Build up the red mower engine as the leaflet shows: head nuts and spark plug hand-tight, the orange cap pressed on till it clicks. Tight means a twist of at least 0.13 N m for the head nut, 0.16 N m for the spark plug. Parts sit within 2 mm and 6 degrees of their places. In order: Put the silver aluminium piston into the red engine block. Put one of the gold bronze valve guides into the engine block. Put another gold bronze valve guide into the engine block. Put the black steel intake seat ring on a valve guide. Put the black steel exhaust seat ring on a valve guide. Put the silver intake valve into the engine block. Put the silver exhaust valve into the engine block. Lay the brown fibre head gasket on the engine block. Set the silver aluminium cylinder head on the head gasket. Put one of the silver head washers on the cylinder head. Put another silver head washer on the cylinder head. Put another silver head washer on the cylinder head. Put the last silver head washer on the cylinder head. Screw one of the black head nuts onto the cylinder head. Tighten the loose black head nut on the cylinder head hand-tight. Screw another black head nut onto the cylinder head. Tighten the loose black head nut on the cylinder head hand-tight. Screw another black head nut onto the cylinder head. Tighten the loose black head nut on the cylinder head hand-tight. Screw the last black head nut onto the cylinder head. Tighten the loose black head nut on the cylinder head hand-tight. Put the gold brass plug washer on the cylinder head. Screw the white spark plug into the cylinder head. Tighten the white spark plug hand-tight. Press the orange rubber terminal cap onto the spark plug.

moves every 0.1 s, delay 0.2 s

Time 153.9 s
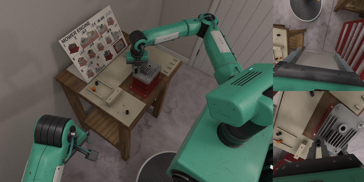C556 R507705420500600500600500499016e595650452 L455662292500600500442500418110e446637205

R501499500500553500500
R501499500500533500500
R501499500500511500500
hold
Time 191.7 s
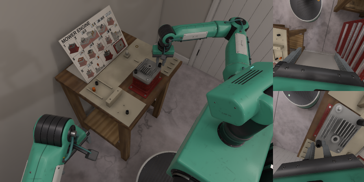C556 R542704432500600500401500487024e634653448 L455662292500600500442500418110e446635204

R501499500500447500500
R501499500500468500500
R500499499500493500476
R500499499500522500500e498496501 Le500500501
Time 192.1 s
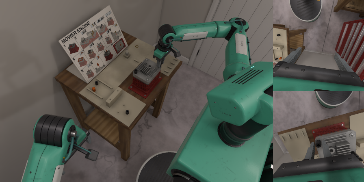C556 R542704432500600500435500424024e634653448 L455662292500600500442500418110e446635204

R500499499500546500500
R501499499500556500500
R501499499500557500500
R501499499500557500500
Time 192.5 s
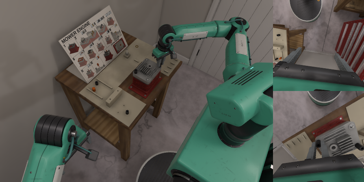C556 R542704432500600500412500452016e634652448 L455662292500600499442500418110e446635204

R501499499500557500500e498499501
R501499499500557500500 Le498504502
R501499499500557500500
R501499499500556500500e498498501 Le499502502
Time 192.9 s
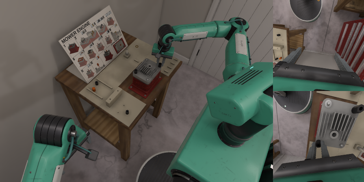C556 R542704432500600500407500537016e634653448 L455662292500600500442500418110e446635204

R501499499500557500500
R501499499500557500500
R501499499500557500500
R501499499500557500500
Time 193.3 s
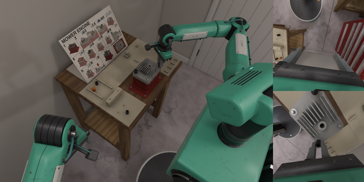C556 R542704432500600500468500595016e634652448 L455662292500600500442500418110e446636205

R501499499500557500500e498498501
R501499499500557500500
R501499499500556500500
R501499499500557500500
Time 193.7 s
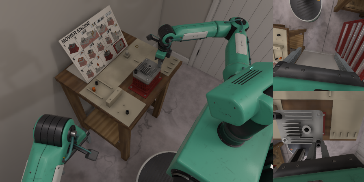C556 R542704433500600500552500585016e634652448 L455662292500600499442500418110e446636205

R501499499500557500500e499498500 Le500500501
R501499499500558500500
R501499499500557500500
R501499499500556500500
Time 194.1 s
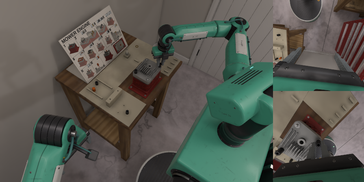C556 R542705433500600500597500526016e634652448 L455662292500600500442500418110e446635204

R501499499500557500500
R501499499500558500500e499498500 Le499501501
R500499499500552501500
R500499499500533500500
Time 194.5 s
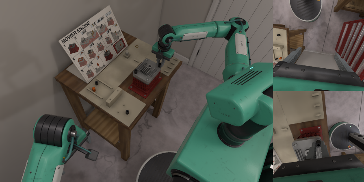C556 R542705433500600500582500442016e634653448 L455662292500600500442500418110e446635204

R501499499500511500500
hold
hold
R501499499500476500515
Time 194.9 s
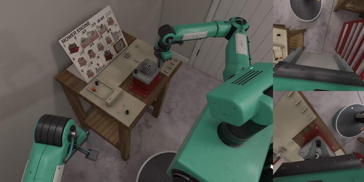C556 R542705433500600500543500410016e634652448 L455662292500600500442500418110e446636204

R500499499500451500508
R500499499500444500500e499498500 Le499501501
R501499499500443500500
R501499499500443500500
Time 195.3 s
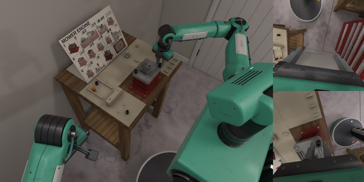C556 R542705432500600500579500439024e634653448 L455662292500600500442500418110e446636204

R501499499500443500500
R501499499500443501500
R501499499500443501500e499498500 Le499501501
R501499500500443500500
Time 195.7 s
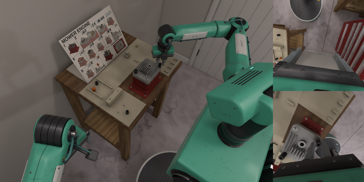C556 R542704432500600500599500511024e634652448 L455662292500600500442500418110e446636205

R500499500501443500500
R500500499500443500500
R501499499500443500500
R501499499500443501500e499499501
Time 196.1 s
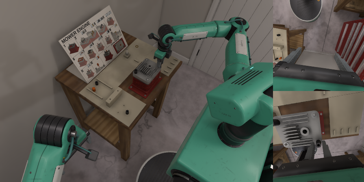C556 R542704433500600500556500583024e634652448 L455662292500600500442500418110e446636205

R501499499500443501500
R501499499500444500500
R501500499501443500500
R500500500500442500500e498498501 Le500500501
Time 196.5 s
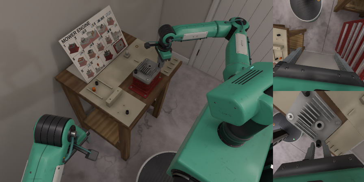C556 R542704432500600500462500593024e634652448 L455662292500600500442500418110e446636205

R500499500500444500500
R501498499500443500500
R501499499500443500500
R501499499500442500500
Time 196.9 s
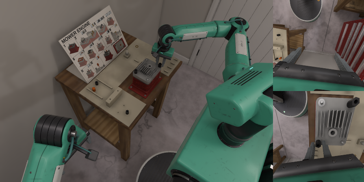C556 R542705432500600500405500530024e634652448 L455662292500600500442500418110e446636204

R501499499500443500500e499499501
R501499499500443500500
R501499499501446500500
R501500499500468500500
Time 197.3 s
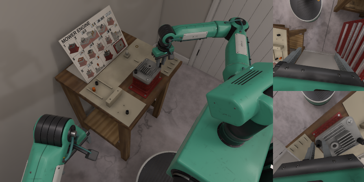C556 R542704432500600500416500446024e634653448 L455662292500600500442500418110e446636204

R500499500500493500476
R500499500500523500500
R500499499500546500500e499497500 Le500500501
R500499499500556501500
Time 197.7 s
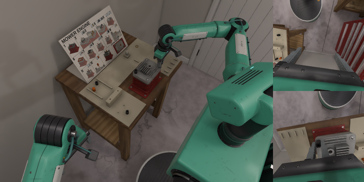C556 R542705432500600500442500418017e634653448 L455662292500600500442500418110e446635204

R500499499500557500500
R501499499500558500500
R501499499500558500500
R501499499500556500500e499498501
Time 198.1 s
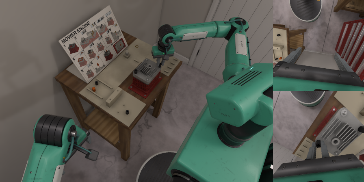C556 R542705432500600500400500494016e634653448 L455662292500600499442500418110e446635204

R501499499500557500500 Le498503502
R501499499500557500500
R501499499500557500500
R501499499500557500500e499497500 Le499501501
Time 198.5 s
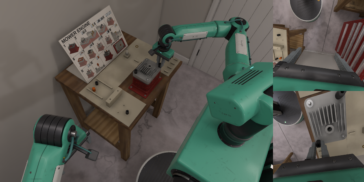C556 R542705432500600500431500572016e634652448 L455662292500600500442500418110e446636204

R501499499500558500500
R501499499500557500500
R501499499500557500500
R501499499500556500500
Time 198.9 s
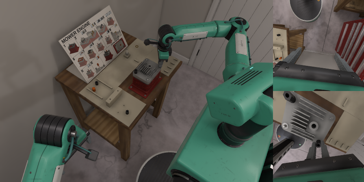C556 R542705433500600500512500599016e634652448 L455662292500600500442500418110e446636205

R501499499500557500500e498498501
R501499499500558500500
R501499499500557500500
R501499499500557500500
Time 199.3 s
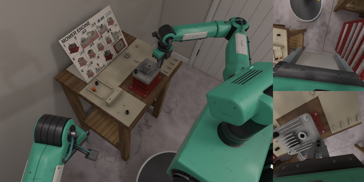C556 R542705433500600500583500555016e634652448 L455662292500600499442500418110e446636205

R501499499500556500500e498498501 Le500500501
R501499499500557500500
R501499499500557500500
R500499499500557500500
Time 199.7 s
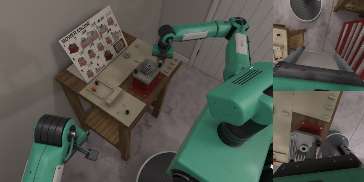C556 R542705433500600500596500472016e634652448 L455662292500600500442500418110e446636204

R500499499500553500500
R500499499500533501500
hold
R500499499500502500500
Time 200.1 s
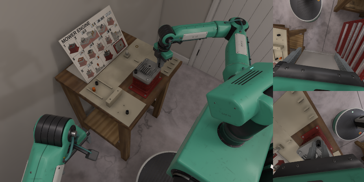C556 R542705433500600500547500412016e634653448 L455662292500600500442500418110e446636205

hold
hold
R500499499500475500514e499496500 Le499501501
R500499499500451500508
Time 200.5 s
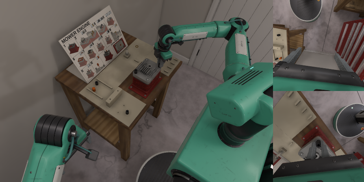C556 R542705433500600500543500410016e634653448 L455662292500600500442500418110e446636205

R501499499500444500500
R501499499500444500500
R501499499500443500500
R501499499500443500500e499498500 Le500500501
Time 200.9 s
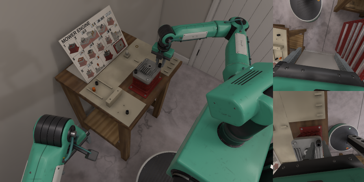C556 R542705432500600500591500458024e634652448 L455662292500600499442500418110e446636205

R501499499500442500500
R501499499500443500500
R501500499500443500500
R501500500500444501500
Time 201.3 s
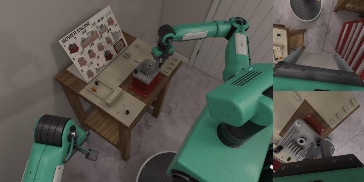C556 R542705432500600500590500543024e634652448 L455662292500600500442500418110e446636205

R501499499500444501500e500499499
R501499499500443500500
R500499499500443500500
R500499499500443500500
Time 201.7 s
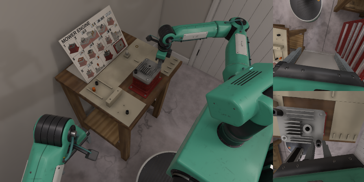C556 R542705432500600500526500597024e634653448 L455662292500600500442500418110e446636205

R501499499500443500500e499499501
R501499500500443501500
R501499500500443501500
R501499499501443500500e498499501 Le499502501
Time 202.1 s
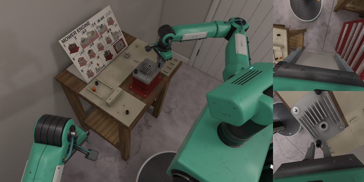C556 R542705432500600500443500582024e634653448 L455662292500600500442500418110e446635204

R500499499501443500500
R500499499500443500500
R501500499500443500500
R501499499500442500500e498498500 Le500500501
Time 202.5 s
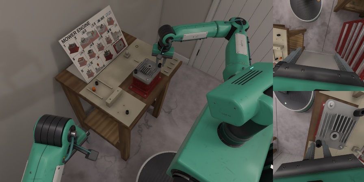C556 R542705432500600500400500509024e634652448 L455662292500600500442500418110e446636204

R501499499500442500500
R501499500500448500500
R501499500500468500500
R501499499500493500476
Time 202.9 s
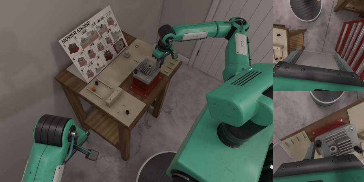C556 R542705432500600500429500429024e634652448 L455662292500600500442500418110e446636204

R501499499500522500500
R500499499500546500500
R500499499500555500500e498499500
R500499499500557500500
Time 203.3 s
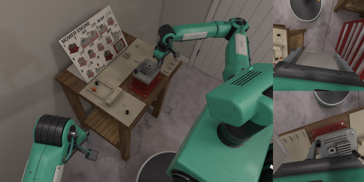C556 R542705432500600500425500434016e634653448 L455662292500600500442500418110e446636204

R501499499500557500500
R501499499500558500500e498499501
R501499499500557500500 Le498504502
R501499499500556500500
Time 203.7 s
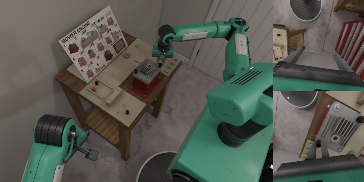C556 R542705432500600500401500516016e634653448 L455662292500600499442500418110e446635204

R501499499500557500500e498500501
R501499499500558500500
R501499499500557500500
R501499499500556500500e498498501 Le500500501
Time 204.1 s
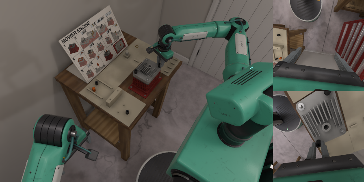C556 R542705432500600500439500579016e634653448 L455662292500600500442500418110e446636205

R501499499500557500500
R501499499500557500500
R501499499500557500500
R501499499500557500500
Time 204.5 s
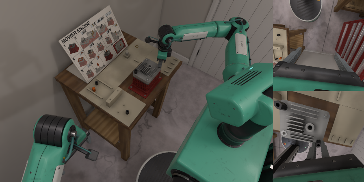C556 R542705433500600500532500595016e634652448 L455662292500600500442500418110e446636205

R501499499500557500500e498499501
R501499499500557500500
R501499499500558500500
R501499499500557500500e499498500 Le499502501
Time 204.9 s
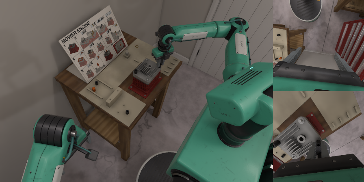C556 R542705433500600500588500547016e634653448 L455662292500600500442500418110e446636204

R501499499500557500500
R501499499500556500500
R501499499500556501500
R500499499500553501500
